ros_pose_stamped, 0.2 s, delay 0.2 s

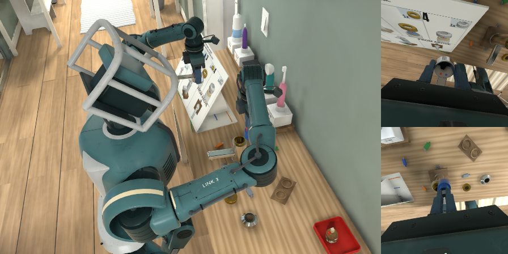R 419 114 235, 1 0 -100, 13 -99 0, 8. L 288 388 263, -1 0 -100, 6 -100 0, 44. Base. Camera 163 -657 1062, 5 70 -71, 98 -16 -9
right_pose: {position: {x: 0.4189, y: 0.1141, z: 0.2348}, orientation: {x: -0.998, y: -0.067, z: -0.003, w: 0.001}}
right_gripper: {position: 0.0079}
left_pose: {position: {x: 0.2879, y: 0.3885, z: 0.2634}, orientation: {x: -1.000, y: -0.029, z: 0.003, w: 0.002}}
left_gripper: {position: 0.0441}
base: {forward: 0.0000, left: 0.0000, turn_left: 0.000}

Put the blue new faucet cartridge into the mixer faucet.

right_pose: {position: {x: 0.3929, y: 0.1403, z: 0.2202}, orientation: {x: -0.999, y: -0.035, z: 0.001, w: 0.001}}
right_gripper: {position: 0.0000}
left_pose: {position: {x: 0.2878, y: 0.3884, z: 0.2638}, orientation: {x: -1.000, y: -0.029, z: 0.003, w: 0.002}}
left_gripper: {position: 0.0341}
base: {forward: -0.0002, left: -0.0001, turn_left: 0.000}
